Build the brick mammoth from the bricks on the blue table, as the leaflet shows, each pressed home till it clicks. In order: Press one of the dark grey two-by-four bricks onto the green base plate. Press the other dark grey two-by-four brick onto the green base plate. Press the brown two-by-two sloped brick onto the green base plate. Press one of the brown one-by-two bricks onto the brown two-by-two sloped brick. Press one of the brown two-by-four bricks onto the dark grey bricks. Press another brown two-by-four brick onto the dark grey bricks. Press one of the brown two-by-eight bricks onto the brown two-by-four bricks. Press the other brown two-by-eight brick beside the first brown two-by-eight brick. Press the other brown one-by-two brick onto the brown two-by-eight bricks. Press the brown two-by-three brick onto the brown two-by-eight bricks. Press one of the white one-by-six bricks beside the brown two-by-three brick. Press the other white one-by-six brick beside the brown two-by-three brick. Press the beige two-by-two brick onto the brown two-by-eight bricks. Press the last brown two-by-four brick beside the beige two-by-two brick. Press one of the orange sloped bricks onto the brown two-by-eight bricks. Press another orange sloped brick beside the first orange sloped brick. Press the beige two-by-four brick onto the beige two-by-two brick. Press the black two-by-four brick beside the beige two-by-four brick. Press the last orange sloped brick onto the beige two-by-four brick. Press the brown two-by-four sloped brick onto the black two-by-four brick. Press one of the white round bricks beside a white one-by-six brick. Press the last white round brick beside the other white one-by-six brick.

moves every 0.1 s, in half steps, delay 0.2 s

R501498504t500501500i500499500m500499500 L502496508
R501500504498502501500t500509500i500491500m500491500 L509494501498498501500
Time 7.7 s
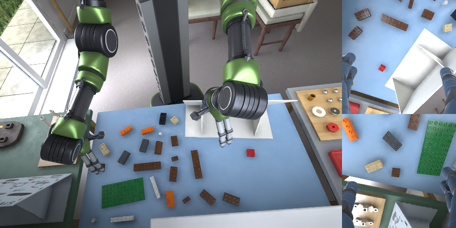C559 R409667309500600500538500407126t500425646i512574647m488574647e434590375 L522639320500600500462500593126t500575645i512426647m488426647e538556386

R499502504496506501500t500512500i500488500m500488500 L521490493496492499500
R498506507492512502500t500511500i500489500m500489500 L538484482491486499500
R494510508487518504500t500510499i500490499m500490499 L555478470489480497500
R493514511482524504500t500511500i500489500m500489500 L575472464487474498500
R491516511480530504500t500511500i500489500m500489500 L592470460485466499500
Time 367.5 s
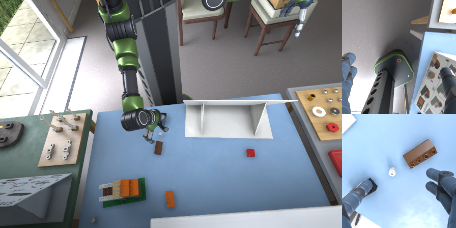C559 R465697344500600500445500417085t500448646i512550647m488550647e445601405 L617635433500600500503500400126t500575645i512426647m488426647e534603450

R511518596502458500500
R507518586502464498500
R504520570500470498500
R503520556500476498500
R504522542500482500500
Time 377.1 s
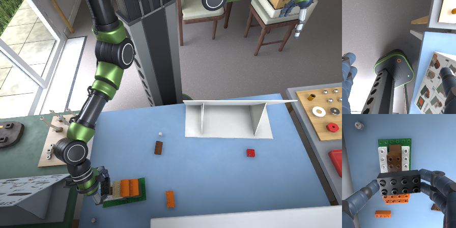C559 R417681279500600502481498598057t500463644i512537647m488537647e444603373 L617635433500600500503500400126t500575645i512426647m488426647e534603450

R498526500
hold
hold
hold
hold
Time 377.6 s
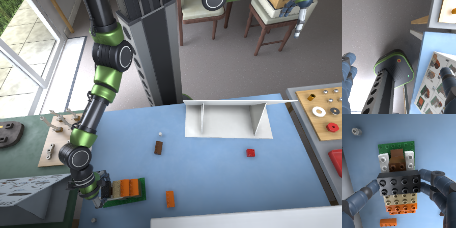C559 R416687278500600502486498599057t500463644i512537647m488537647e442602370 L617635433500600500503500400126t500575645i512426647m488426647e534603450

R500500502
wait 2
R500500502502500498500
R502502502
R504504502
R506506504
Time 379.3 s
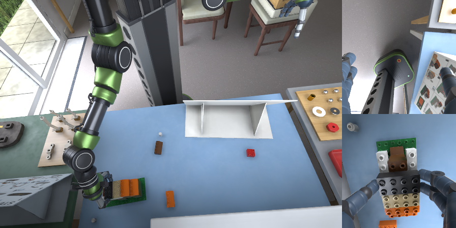C559 R418691278500600502486498599057t500462645i512537646m488537646e442602369 L617635433500600500503500400126t500575645i512426647m488426647e534603450

hold
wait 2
R500508502
R500512502
R500516502
R500518500
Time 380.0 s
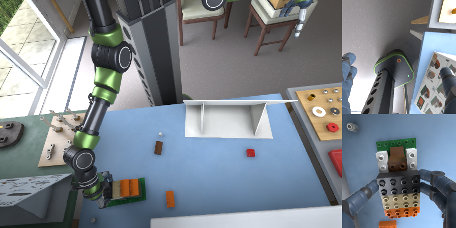C559 R417691278500600502486498599057t500463645i512537646m488537646e442602369 L617635433500600500503500400126t500575645i512426647m488426647e534603450

R500522500
R500526500
R498530502t500530491i500476495m500476495
R498530502
R498528504
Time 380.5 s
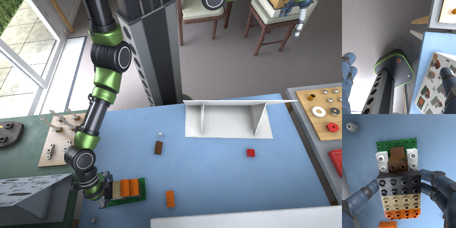C559 R417692278500600502486498599057t500463644i512537646m488537646e442602368 L618635434500600500503500400126t500575645i512426647m488426647e534603450

hold
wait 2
R498518506
R498512506
R498504506
R498498506
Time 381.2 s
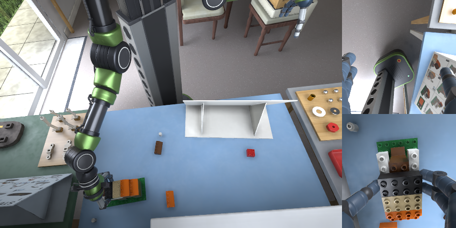C559 R418692277500600502486498599057t500465644i512539646m488539646e442601367 L618636434500600500503500400126t500575645i512426647m488426647e534603450

R498496506
hold
hold
hold
R500498502
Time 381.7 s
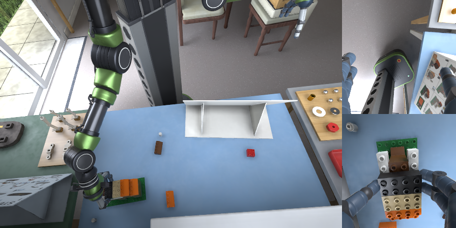C559 R417692278500600502486498599057t500465644i512539646m488539646e442602369 L617635433500600500503500400126t500575645i512426647m488426647e534603450

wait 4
R500498500
hold
hold
hold
Rt500514498i500487499m500487499
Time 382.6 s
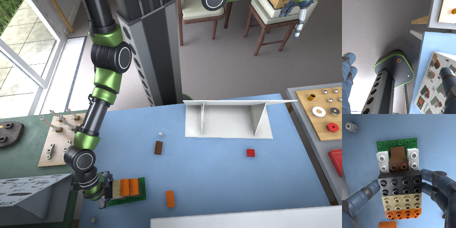C559 R418692278500600502486498599057t500465644i512539646m488539646e442602369 L617635433500600500503500400126t500575645i512426647m488426647e534603450

Rt500499500i500499500m500499500
Rt500499500i500501500m500501500
Rt500498500i500503500m500503500
Rt500497500i500504500m500504500
Rt500491500i500508500m500508500
Rt500487501i500509500m500509500
Ri500506500m500506500
Rt500494501
hold
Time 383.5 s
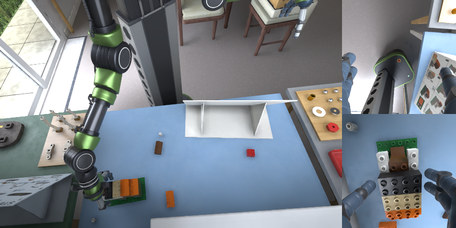C559 R418692278500600502486498599079t500452645i512548646m488549646e442602368 L617635433500600500503500400126t500575645i512426647m488426647e534603450

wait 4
R500490502
R500480502
R500472502
R500466502
R506458504
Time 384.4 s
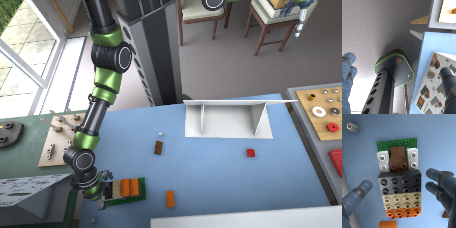C559 R418691278500600502486498599084t500449645i512550646m488550646e442602369 L617635433500600500503500400126t500575645i512426647m488426647e534603450

R514450503
R536450504498498494500
R560454507495496488500
R585470508491496482500
R598486507491496480500
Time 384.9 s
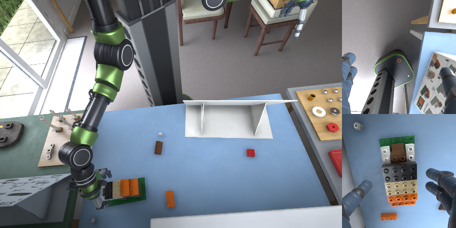C559 R419684278501600502486498599084t500449645i512550646m488550646e444602372 L617635433500600500503500400126t500575645i512426647m488426647e534603450

R609500508489496479500
R611506508489496479500
R611512510489496479500
R610516506489496479500
R606526500493498484500
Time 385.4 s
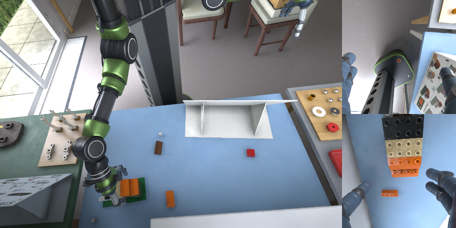C559 R439680279513599496483506598084t500449645i512550646m488550646e447603380 L617635433500600500503500400126t500575645i512426647m488426647e534603450

R602536491495502490500
R597546483498504494500
R595554479500506496500
R587560479500506498500
R577562480502508498500
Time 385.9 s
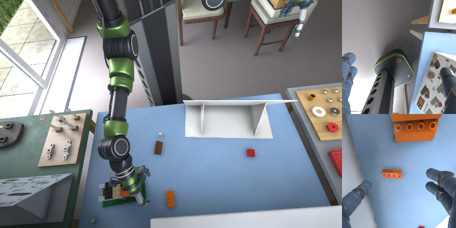C559 R460685278522597492483512598084t500449645i512550646m488550646e448603380 L617635433500600500503500400126t500575645i512426647m488426647e534603450

R559560481502508498500
R543556482500508498500
R527548485500506498500
R517540487500506500500
R507532490502506500500
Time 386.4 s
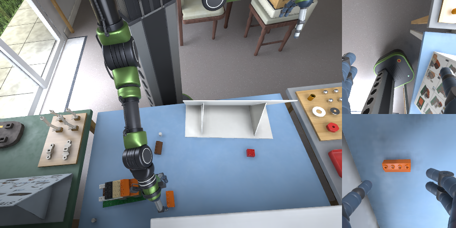C559 R474697273523597492488511599084t500449645i512550646m488550646e450602370 L617635433500600500503500400126t500575645i512426647m488426647e534603450

R504526492
R500518494
R500510498500502500500
hold
hold
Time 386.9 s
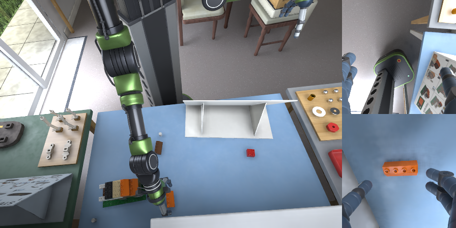C559 R477704271523597492492510599084t500449645i512550646m488550646e451601362 L617635433500600500503500400126t500575645i512426647m488426647e534603450

hold
hold
R500500500
R500504500502500502500
R500508500504498502500
R500512502504498502500
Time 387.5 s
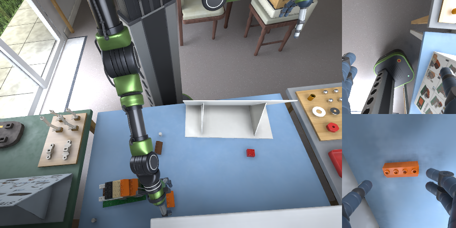C559 R477705271523597492493510599084t500449645i512550646m488550646e451600361 L617635433500600500503500400126t500575645i512426647m488426647e534603450

R500514504504498502500
R500514502504500504500
R502514500506500504500
R500514500506500504500
R500514500506498504500
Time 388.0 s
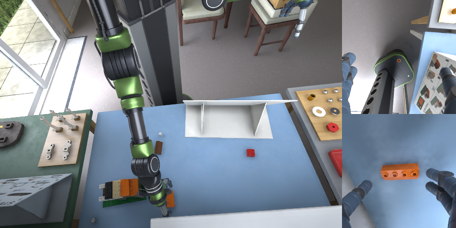C559 R477707271521597494492508599084t500449645i512550646m488550646e452599357 L617635433500600500503500400126t500575645i512426647m488426647e534603450

R498514502
R498514504506498504500
R498514502
R498516500506500504500
R498514500
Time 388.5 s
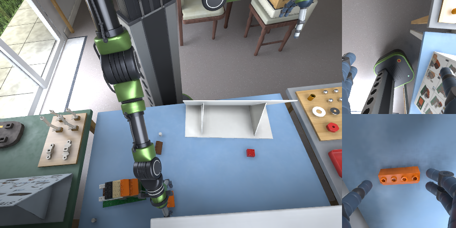C559 R477710271519598499491503600084t500449645i512550646m488550646e453597352 L617635433500600500503500400126t500575645i512426647m488426647e534603450

hold
hold
hold
hold
Ri500500501
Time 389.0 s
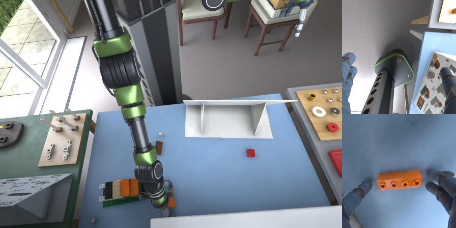C559 R477713271517598501491500600084t500449645i512550646m488550646e455595346 L617635433500600500503500400126t500575645i512426647m488426647e534603450

Rt500502500i500498501m500499500
Rt500506500i500494500m500494500
R500500502i500494500
Rt500506500m500494500
Rt500505500i500494500m500495500
Rt500505500m500495500
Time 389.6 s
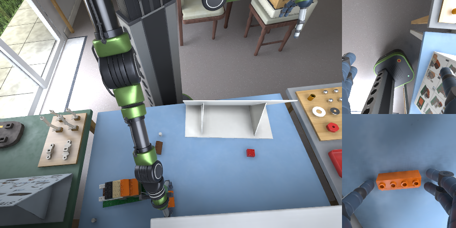C559 R477713271517599502491500600078t500453645i512549646m488546646e455595345 L617635433500600500503500400126t500575645i512426647m488426647e534603450

Rt500505500m500495500
Rt500505500i500493501m500495500
Rt500505500m500495500
Rt500501500m500500501
hold
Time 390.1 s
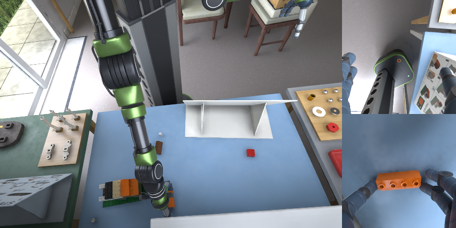C559 R477713271517599502491500600067t500459645i512548646m488540646e455595345 L617635433500600500503500400126t500575645i512426647m488426647e534603450

Rt500499500
hold
Rt500503500i500497500m500498499
Rt500510499i500492500m500493499
Rt500516497i500487500m500489498
Rt500515497i500485500m500487498
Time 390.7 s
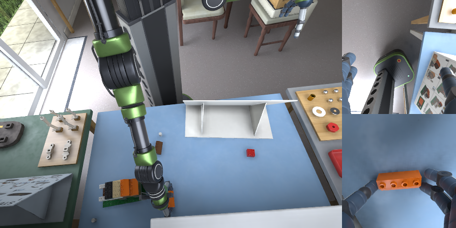C559 R477713271517599502491499600065t500461645i512547646m488539647e455594345 L617635433500600500503500400126t500575645i512426647m488426647e534603450

Rt500515497i500486499m500483497
R500498502m500480497
R498494502
R498490502496500498500i500490500
R498488502
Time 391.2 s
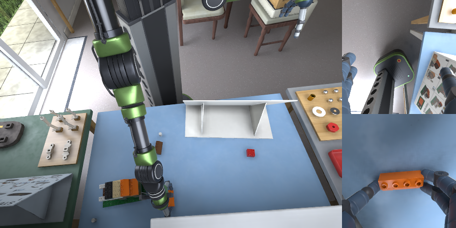C559 R477713271517599502491500600059t500465645i512541646m488540647e455595345 L617635433500600500503500400126t500575645i512426647m488426647e534603450

R500490504496500498500
R500492502
R500496502498500500500
hold
hold
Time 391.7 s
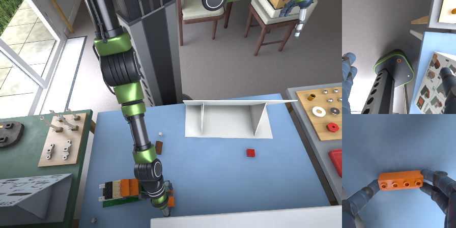C559 R477711271518598500491502600058t500465645i512541646m488540647e454596349 L617635433500600500503500400126t500575645i512426647m488426647e534603450

hold
R498496502
R498490504496500498500
R496482506494502496500
R496474508492502494500
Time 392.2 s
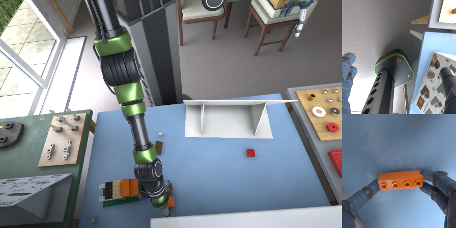C559 R477711271518598500491502600058t500465645i512541646m488540647e454597350 L617635433500600500503500400126t500575645i512426647m488426647e534603450

R497466512490502493500
R497456516490500493500
R497446518490498495500
R491432524492494496500
R481422529494492498500
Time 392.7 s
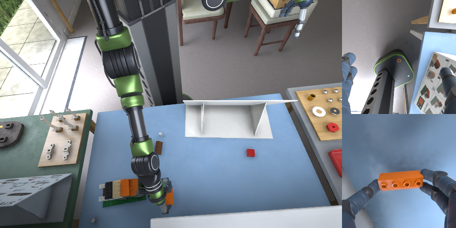C559 R476705272521598494492508599058t500465645i512541646m488540647e452600360 L617635433500600500503500400126t500575645i512426647m488426647e534603450

R462420530496492500500
R443420527498492500500
R425424522498492500500
R415428516
R409434513500494500500
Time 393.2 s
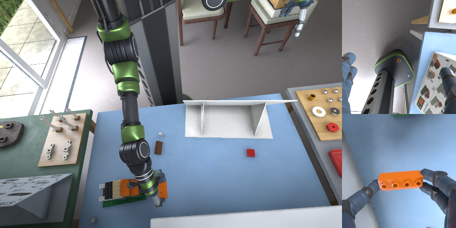C559 R472692277522597491488512599058t500465645i512541646m488540647e448603377 L617635433500600500503500400126t500575645i512426647m488426647e534603450

R406440509500494500500
R402450505504496504500
R400462503508498508500
R394474500513500509500
R390484498515500511500
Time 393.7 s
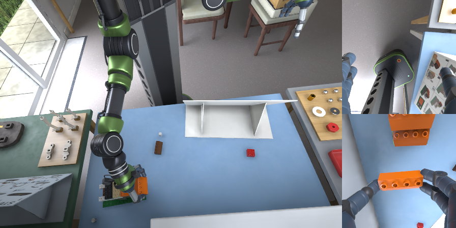C559 R452679279522597492484511598058t500465645i512541646m488540647e448603383 L617635433500600500503500400126t500575645i512426647m488426647e534603450

R394494496517502513500
R404504495517502513500
R424514496515502509500
R444524499508500506500
R462530502
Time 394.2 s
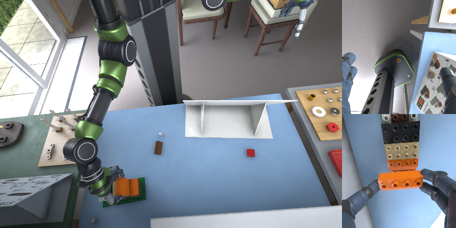C559 R432677278515599502484500599058t500465645i512541646m488540647e445603376 L617635433500600500503500400126t500575645i512426647m488426647e534603450

R474530501
R484528503
R492524502
R496516502
hold
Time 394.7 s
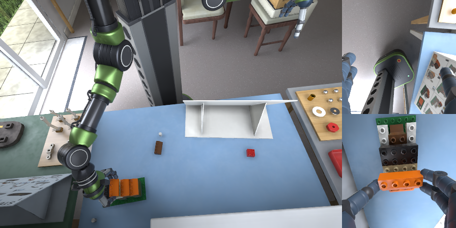C559 R426682278513599505484497599058t500465645i512541646m488540647e443602371 L617635433500600500503500400126t500575645i512426647m488426647e534603450

hold
hold
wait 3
R500502502500500498500
R498502502502500496500
R498504502
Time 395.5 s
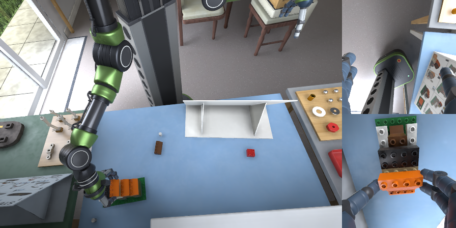C559 R425685278513599505484498599058t500465645i512541646m488540647e443602370 L617635433500600500503500400126t500575645i512426647m488426647e534603450

R496504502
R498506502500500498500
R496504502
R498504504
R498504504
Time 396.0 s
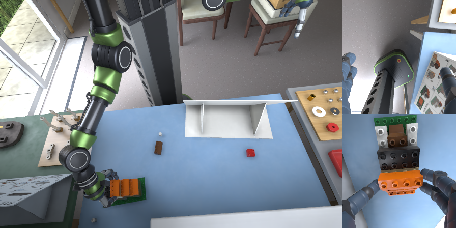C559 R425686278515599505484497599058t500465645i512541646m488540647e442602369 L617635433500600500503500400126t500575645i512426647m488426647e534603450

R500504504
hold
hold
hold
hold
hold
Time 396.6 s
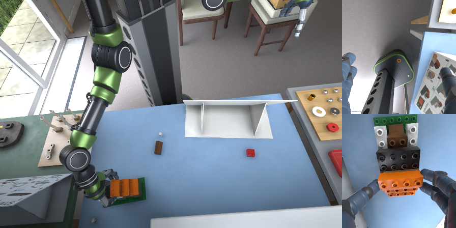C559 R425686279515599505484497599058t500465645i512540646m488540647e442602369 L617635433500600500503500400126t500575645i512426647m488426647e534603450

R498500504
hold
hold
hold
R500502502
R500504502
R500506502
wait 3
R498510504t500522495i500485497m500476496
R498514504t500528492i500480496m500472494
R500518504t500529492i500479496m500471494
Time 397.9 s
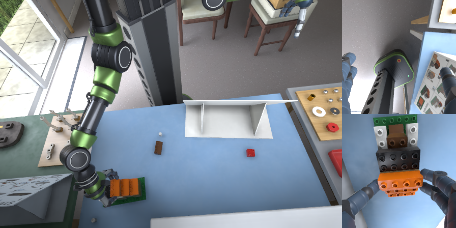C559 R425687279515599505484497599058t500465645i512540646m488539647e442602369 L617635433500600500503500400126t500575645i512426647m488426647e534603450

R500520504
R500524502m500471494
R502526502t500529491i500478497m500473495
R502530502
R502530504
